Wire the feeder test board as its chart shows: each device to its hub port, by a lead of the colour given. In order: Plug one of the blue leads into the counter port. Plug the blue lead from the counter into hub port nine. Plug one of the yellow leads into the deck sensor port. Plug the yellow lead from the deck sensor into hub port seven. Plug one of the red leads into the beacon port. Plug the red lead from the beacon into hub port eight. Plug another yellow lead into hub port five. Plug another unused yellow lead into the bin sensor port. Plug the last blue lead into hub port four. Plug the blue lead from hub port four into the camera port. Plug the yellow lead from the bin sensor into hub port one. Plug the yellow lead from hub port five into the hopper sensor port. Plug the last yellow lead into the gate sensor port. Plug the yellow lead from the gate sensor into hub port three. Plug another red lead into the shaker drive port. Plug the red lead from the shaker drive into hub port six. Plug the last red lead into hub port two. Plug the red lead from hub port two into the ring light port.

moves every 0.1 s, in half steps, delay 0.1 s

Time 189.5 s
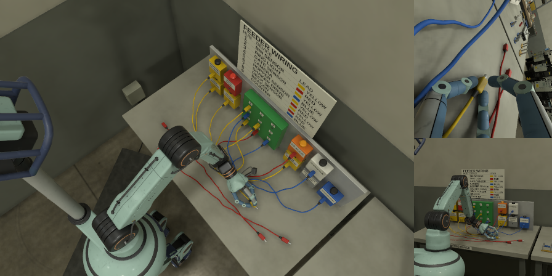C566 R531829316557550435451457424019t500483646i516509646m485510646e468718336

Rt500512494i484491491m515490491
Rt500518491i477487486m522485485
Rt500520489i479487485m524483482
R498498499i483489487
R501496498t500522487i480488484m527481479
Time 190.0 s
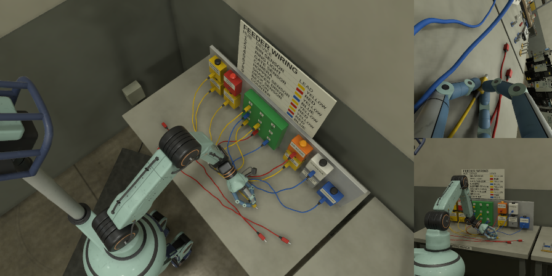C566 R531830316557550435451457424006t500487645i505504641m489510645e468718336

R501486498i480488484m527481478
R500474500t500520488i483489487m525482481
R500462500t500515492i489493492m519485486
R500452500
R500452500
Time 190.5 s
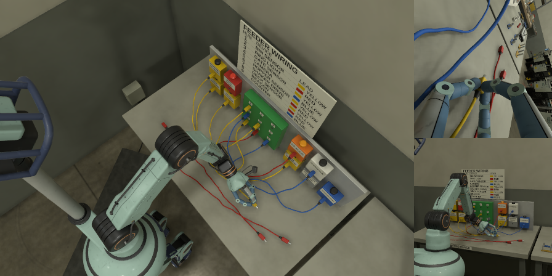C566 R531823316557550435451457424006t500487645i504503641m489510645e466714334

R500462500
R500474500
hold
hold
R502500501
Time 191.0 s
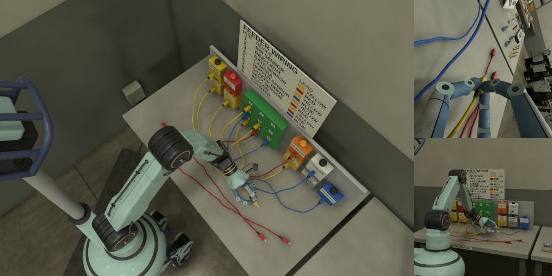C566 R531816316557550435451457424006t500487645i504503641m489509645e462708331

hold
R499492502
R496480502
R493468507500492500500
R490464512498482499500
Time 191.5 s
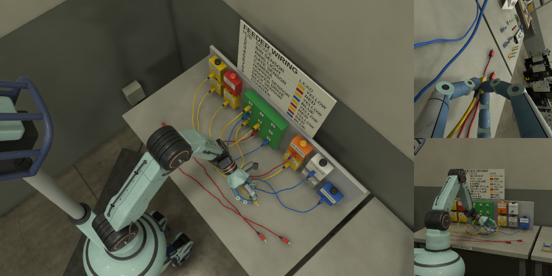C566 R530813316557550435451457424006t500487645i504503641m489509645e461707331

R489460517497472498500
R490458519497466498500
R487456523498464496500
R487456527498464496500
R487458530499462497500
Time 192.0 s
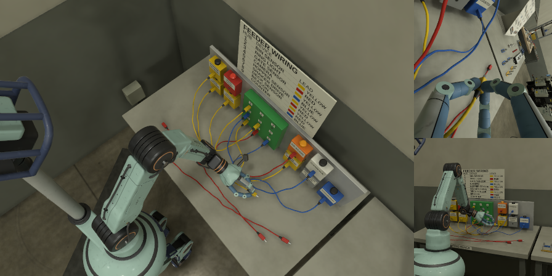C566 R528802322575547453473456414006t500487645i504503641m489509645e452696326

R488458533499462497500
R490460534498462496500
R493462536498464496500
R493462539499464497500
R495464540499464497500
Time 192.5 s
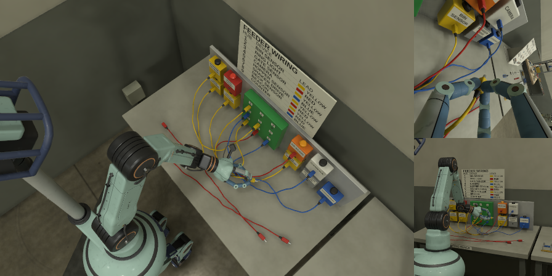C566 R525791333588544481503455411005t500487645i504503641m490510645e441687318

R498466542501462496500t500517491i487492491m521484485
R502470544501462496500t500520489i485491488m523483482
R505474547501462496500t500522486i482490485m526481479
R505478547499462497500t500523486i481489484m527481478
R508482546501462498500
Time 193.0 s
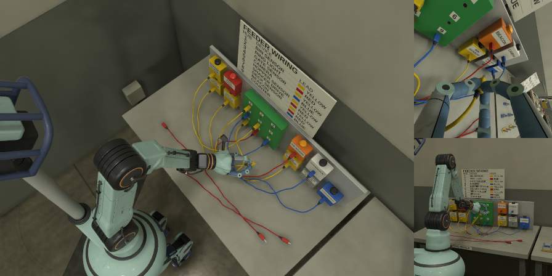C566 R526782345591541512531454417005t500487645i504503641m490510645e435682311

R513484549502462497500m527480478
R517490550502462497500
R520494549502462497500
R524498547502462497500
R530502546502462497500
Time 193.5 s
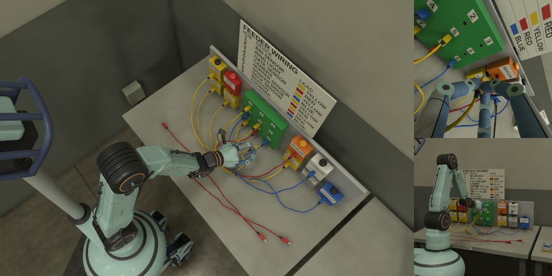C566 R529779360582538542557453432004t500487645i503502641m490510645e437682308

R535510545504468498500
R543518550503478499500
R543522548
R531518533500496500500m525479478
R517510518
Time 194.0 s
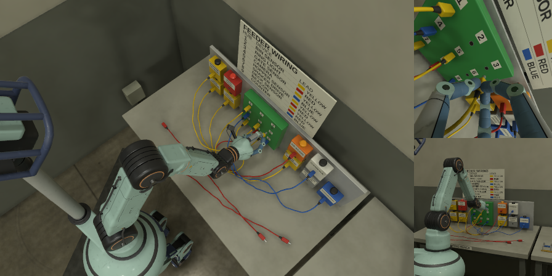C566 R539783372572537558569454444004t500487645i503502641m491510645e449688312

R508504506t500520488i484491487m523480481
Rt500516491i490494492m517483486
R500500500
hold
R504500505502502497500i489494492
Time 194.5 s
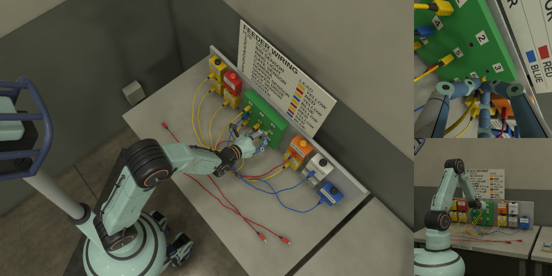C566 R540784374572537559569453445005t500487645i503502641m490510645e451690314

R514500512504506493500
R516502513503506495500
R511502509
R507500507
R509500508
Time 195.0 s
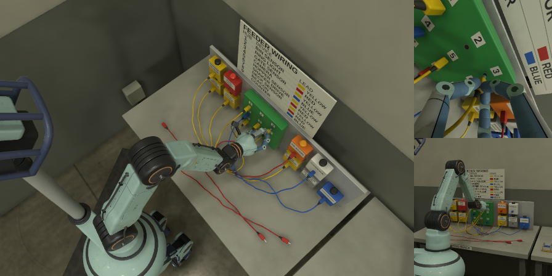C566 R543784376575533557566452441005t500487645i503502641m490510645e453692316

R511500509
R511500509
R511500509t500517490i488493491m519482484
R512502510t500520488i486492489m521480482
R514502512t500522486i483490486m524479478
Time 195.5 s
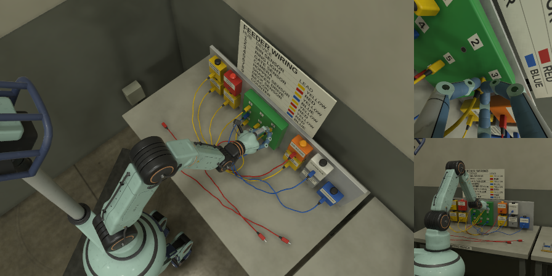C566 R545784378575533557566452441004t500487645i503502641m490509645e454693317

R514502512t500523485i482490485m525478477
R514502512i483490486
R511502509t500523486
R506502506
R502500501
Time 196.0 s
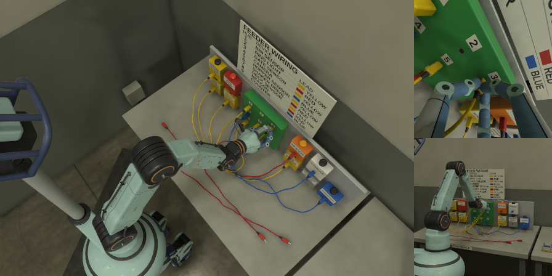C566 R546784379575533557566452441004t500487645i503502640m490509645e455693317

R498500499
R497500498
R497500498t500521487i485491488m523479480
Rt500516491i491494493m517482486
Rt500518489i488493491m520480483
Rt500521487i485491488m523479480
Rt500523485i483490485m525477476
Rt500512493i491495493m514488490
R497500498t500499500i500500501m500500501
Rt500498500i502501500m498501500
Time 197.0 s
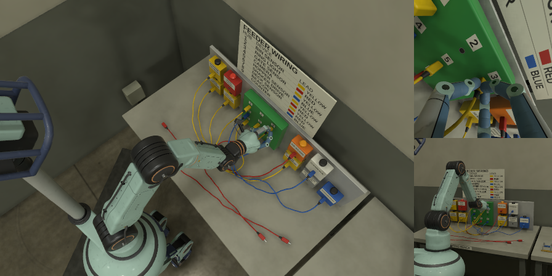C566 R546784379575533557566452441004t500487645i503502641m490509645e454693317

Rt500496500i504502500m497502500
R498500499
hold
Ri503502501m499500500
Rt500499500i507504503m497499500
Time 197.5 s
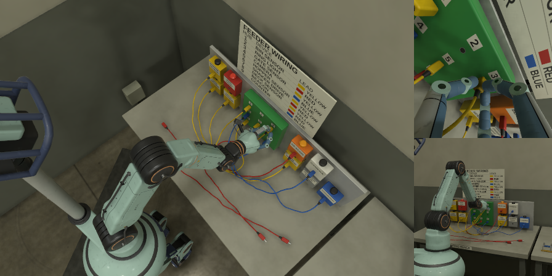C566 R546784378575533557566452441013t500482645i507504641m487512646e454693317

R495496497t500498501i508505504m497499501
R484490487i507504504m497499501
R474486471500504500500i505503503
R467482452500512500500
R465486436499520502500t500496500i505503501m496501500
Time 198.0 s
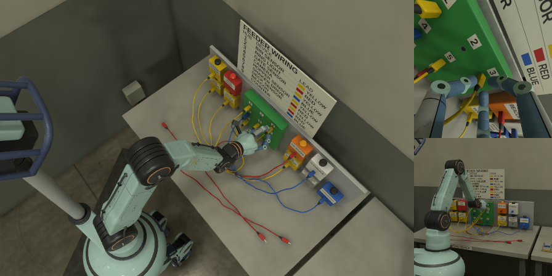C566 R543782375576533556565453441022t500480646i516509646m483511647e451690315

R469496427497530505500
R475506419498536506500
R481514413498538506500
R486522412497538505500
R488528413497538505500
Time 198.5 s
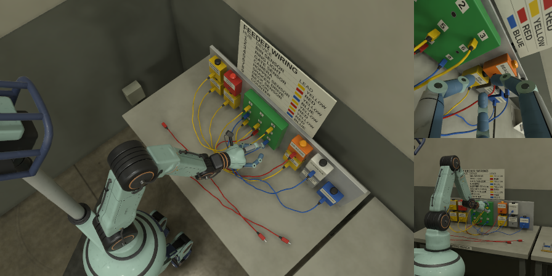C566 R535782354586536535549454426031t500476646i520512647m480512647e442684310

R492530413498540506500
R496530411498540506500
R496530411498538506500
R497530407498540506500
R499532408498540506500
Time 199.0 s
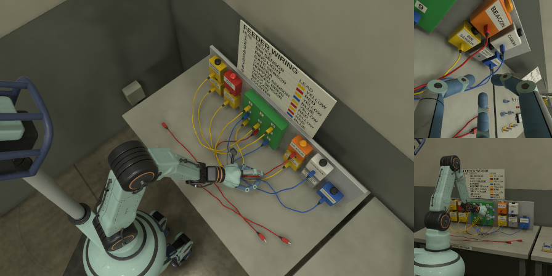C566 R533789330591542504524455414031t500476646i520512647m480512647e443685310

R499536411500538507500
R501538412501538506500
R501540415501540506500
R504538421501538506500
R506538422501538506500
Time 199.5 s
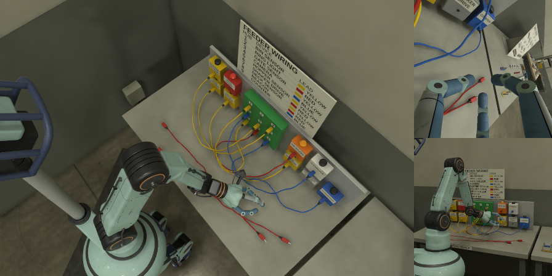C566 R533799305584547473496456410031t500476646i520512647m480512647e451688311

R509538429501532506500
R512544431501522503500
R514540447499512502500
R514532468
R510520485
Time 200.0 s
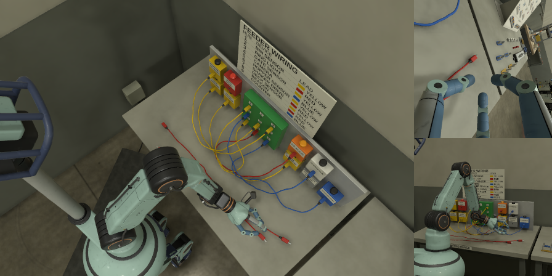C566 R535810286574550454476457413031t500476646i520512647m480512647e462696310

hold
hold
R500500500
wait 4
R502500501
hold
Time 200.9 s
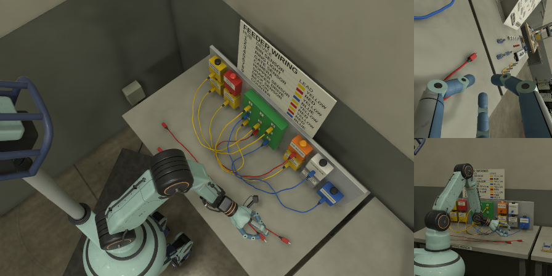C566 R537812284573550454475456414031t500476646i520512647m480512647e465698310

hold
hold
R501508513t500502500i497498499m503498499
R502518526t500507498i490494496m510494496
R505528537t500502499i496497498m504498498
R505538539t500508497i490494496m510495496
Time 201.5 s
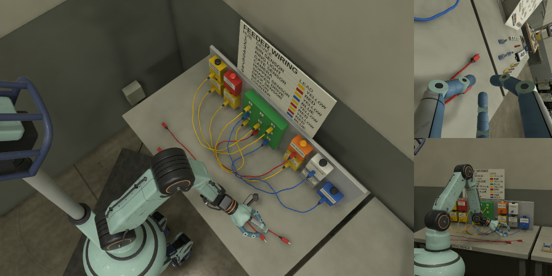C566 R537814287573550454475456413024t500479646i517510645m483510645e466700312

R503550528t500500501i501500501m500501501
R503556514t500504499i496498499m504497499
R509542501t500495502i507504503m493504503
R516528491t500496502
R529514481
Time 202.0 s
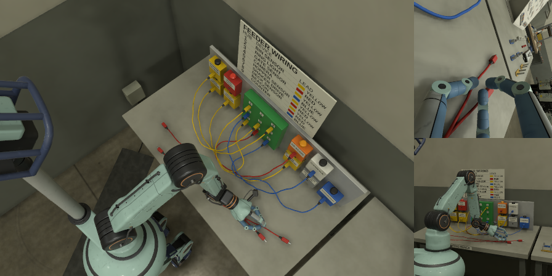C566 R538826293573550454475456414014t500483645i512507644m488507644e474710318

R543508471
R553502468m497501501
R555502464
R554502466
R552502465m497499502
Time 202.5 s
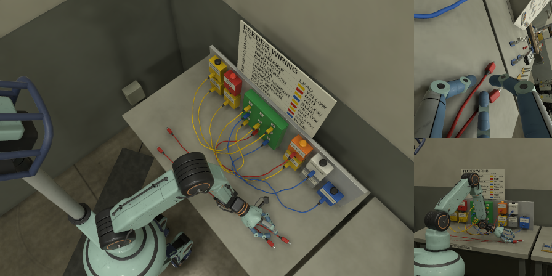C566 R550828286573550454475456414025t500479647i518510646m483511646e479714312

R546502470m496499502
R536504478t500501500m498498501
R519506489t500506498i494497498m505495497
R507506497t500504500i497498501m502497500
R502506501t500503499i497499499m502496499
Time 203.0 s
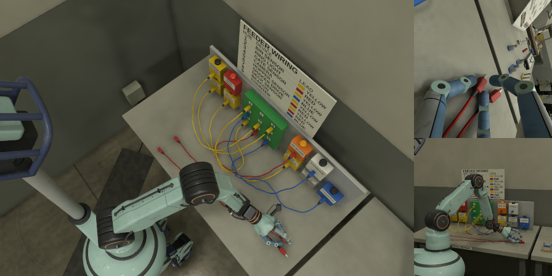C566 R560829279573550454475456414022t500481646i517510646m485511646e483716307

R502506501t500508496i490495495m509492495
Rt500515493i483490490m516487490
Rt500512495i487492493m512489492
Rt500510496i494496497m508489494
Rt500512495i493495496m511488493
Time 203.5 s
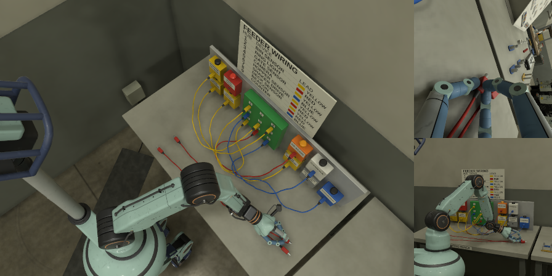C566 R560829279573550454475456414007t500486645i506504642m493510644e484717307

Rt500516492i488493492m515485489
Rt500517491i487492491m517485487
R500498500t500517491i486492491m517484487
R500492500i486492490m518484486
R500482500t500517490
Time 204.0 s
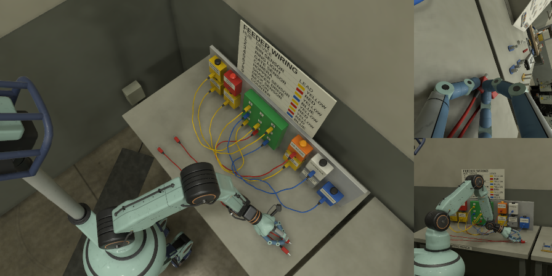C566 R560829279573550454475456414006t500486646i505503642m493510644e483716307

R499468502t500513494i493496496m512487492
R497456501t500512494m511487492
R498452499
R500458500
R500470500
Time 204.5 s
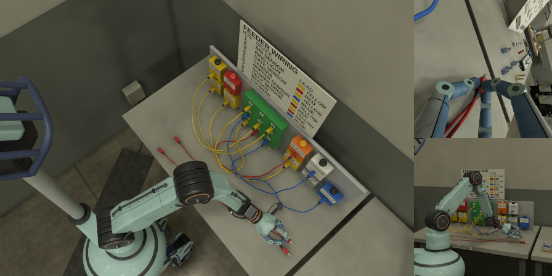C566 R560820279574550454475456413006t500486646i505503642m493510645e479710306

R500484500
hold
hold
hold
R502486504501498498500
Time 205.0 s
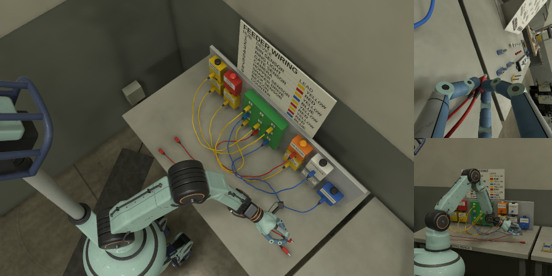C566 R560816279573550454475456413006t500486646i505503642m493510645e476707305

R506472506501494498500
R508470510502486497500
R509476516503478495500
R511478519504470493500
R512478522506466494500
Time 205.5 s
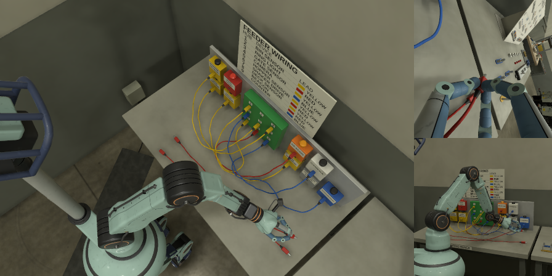C566 R562810282580548465485459410006t500486646i505503642m493510645e473703303

R514478526506466494500t500514493i492496494m513486490
R517482528506464494500t500515492i490494493m515485488
R520488532507464493500t500517490i488493491m517484486
R519492529507466493500t500518490i487493491m518483486
R521496530508466496500
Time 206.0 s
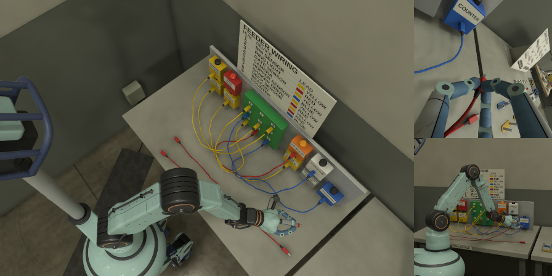C566 R567805291589544494512464408005t500486646i505502642m493510645e471700297

R520502532508464496500
R520508532508464496500
R520514535509462497500
R521516538509462497500
R520518539509462497500
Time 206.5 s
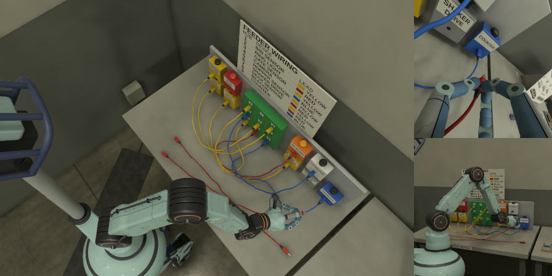C566 R572807301588541526540469414005t500486646i505502641m493510645e476703292

R519520544509462497500
R517522547510462499500
R516522552510462499500
R515522553510464499500
R512524561507472500500
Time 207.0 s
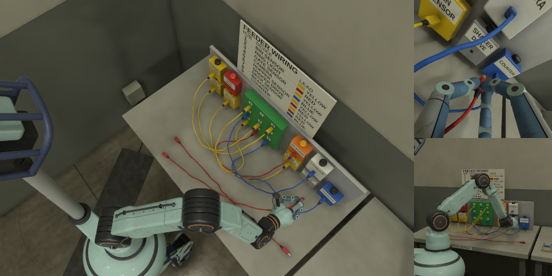C566 R576812314574536557566475430005t500486646i505502641m494510645e485714287

R510524564504482501500
R507518555t500516492i491496494m514484489
R505510537t500513494i494498497m510486492
R502504518
Rm510486491
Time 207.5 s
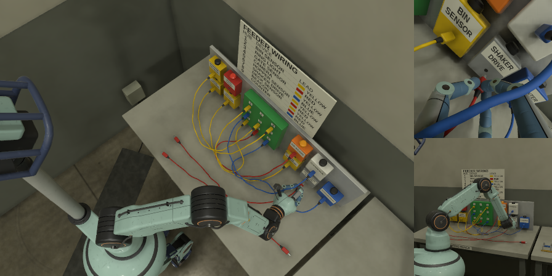C566 R578816328567534566574477437005t500486646i505502642m493510645e489721291

Rt500513493
hold
R502500501
R507502507501502498500
R513502513501506498500
R514502512501504498500
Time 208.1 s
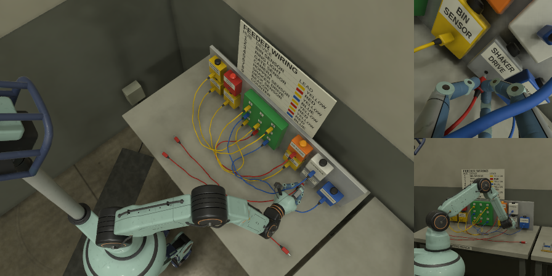C566 R579817329568534565573477436005t500486646i505502642m493510645e490722292

R509500508
R509498508
R511498509
R511500509
R512502510t500514492i493497495m511484490
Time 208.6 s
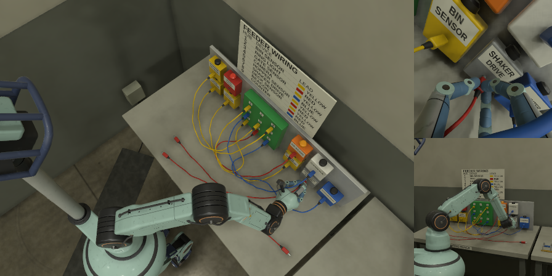C566 R582816331569533565572477435005t500486646i505502642m493510645e490724294

R512502510t500516491i491496494m513483488
R512502510t500518490i489495493m515482487
R514502512i489495493m516482486
R514504514
hold
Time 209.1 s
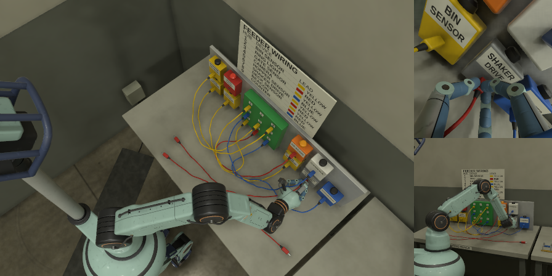C566 R584816333569533565572477435004t500486646i504502641m493510644e491725295

R509502508i488494491m518484486
R504502505
R501502503
R498500499
R498500499
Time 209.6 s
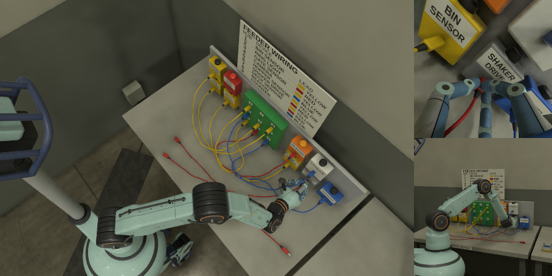C566 R584816333569533565572477435005t500486646i504502641m494510644e491724295

R498500499t500515492i490495493m514484488
Rt500512494i494497496m511486492
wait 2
Rm511486491
Rt500509495i495498497m509491493
Rt500503499i498499499m503496498
Rt500499500i501501500m499500500
Rt500497500i503502500m497501500
Rt500496500i504502500m496502500
hold
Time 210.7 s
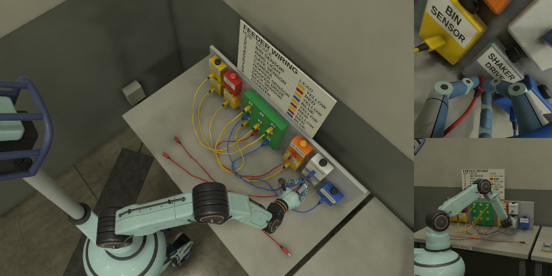C566 R583816332569533565572477435010t500483646i506503641m491512645e491724294

Ri503501501m497501500
Rt500499500i505503503m496499501
R498500499t500499500i507504504m495498501
R487496491i506504503m495498501
R473492480500496500500t500505500i500501503m501495501
R456486466498488499500i499500502m502496501
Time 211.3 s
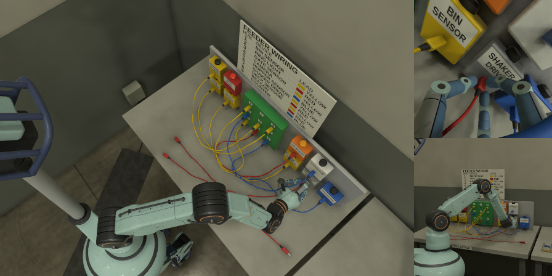C566 R582816332569533565572477435021t500480646i514508645m485511646e490723294

R443480460496480499500t500505500i497499501m504497500
R432474458496472499500t500505500i495498500m505497500
R424470459496464499500t500504500i495497500m505497500
R421470464494462498500t500503499i496497498m504497498
R420470469494462498500t500508496i489493493m511493493
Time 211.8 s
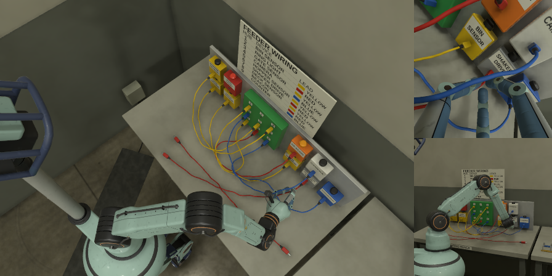C566 R566810322555535576583474451008t500488646i510506647m489506647e486715285

R419468473494460498500t500502499i496498498m504498498
R417464476494460498500t500505498i493496497m507496497
R417464481494460498500t500509496i488493493m512494493
R416466485495460497500
R415466491495460497500t500498502i503502502m498502502
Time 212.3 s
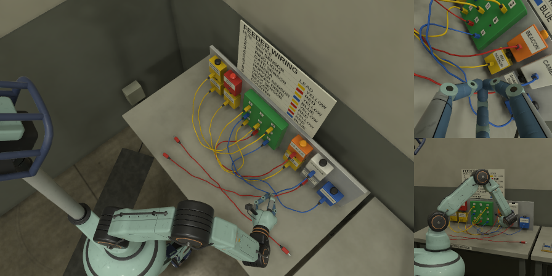C566 R543802315528538588594470483000t500492645i506503645m494503645e479706277

R416464497495460497500
R418464504495460497500
R420466509496460495500
R417470512496460495500
R419472518498460496500
